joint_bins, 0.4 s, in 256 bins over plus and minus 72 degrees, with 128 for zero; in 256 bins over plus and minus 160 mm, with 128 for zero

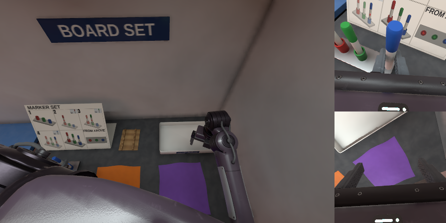R joints 9 -5 -26 99 -2 -109 29, 442 -28 1042, 0 0 -100, 0 -100 0, 110. L joints 6 76 -118 85 72 -44 113, 149 607 925, 60 58 -56, 70 -72 1, 17. Torso joints 945. Base. Camera 123 32 1650, 58 23 -78, 37 -93 0

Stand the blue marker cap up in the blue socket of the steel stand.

128 128 128 128 128 128 128 255 128 129 129 123 123 130 134 0 128 128 128 128
